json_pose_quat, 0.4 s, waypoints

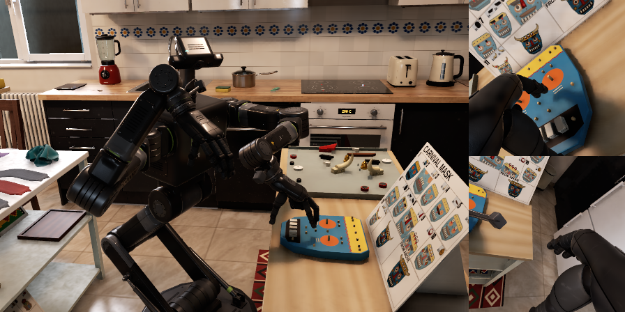R 380 -351 290, 0 0 -100, 100 0 0, 96, tips 15 -12 123, 21 106 124, 4 106 125, -13 107 122, -28 104 102. L 491 -130 71, 0 0 -100, -90 -44 0, 96, tips 15 11 123, 23 -104 125, 6 -106 126, -10 -41 66, -21 -39 60. Base. Camera 953 -1075 651, -54 77 -34, 83 56 -3
{"right": {"position": [0.380, -0.351, 0.290], "rotation": [0.001, 0.708, 0.706, 0.002], "gripper": 0.096, "thumb": [0.015, -0.012, 0.123], "index": [0.021, 0.106, 0.124], "middle": [0.004, 0.106, 0.125], "ring": [-0.013, 0.107, 0.122], "little": [-0.028, 0.104, 0.102]}, "left": {"position": [0.491, -0.130, 0.071], "rotation": [0.001, -0.849, 0.529, -0.002], "gripper": 0.096, "thumb": [0.015, 0.011, 0.123], "index": [0.023, -0.104, 0.125], "middle": [0.006, -0.106, 0.126], "ring": [-0.010, -0.041, 0.066], "little": [-0.021, -0.039, 0.060]}, "base": [0.000, 0.000, 0.000]}

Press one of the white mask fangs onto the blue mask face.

{"right": {"position": [0.380, -0.350, 0.291]}, "left": {"position": [0.475, -0.061, 0.083], "rotation": [-0.002, -0.723, 0.691, -0.003], "gripper": 0.065, "thumb": [0.015, -0.011, 0.125], "index": [0.024, -0.087, 0.126], "middle": [0.006, -0.088, 0.126], "little": [-0.021, -0.039, 0.059]}}
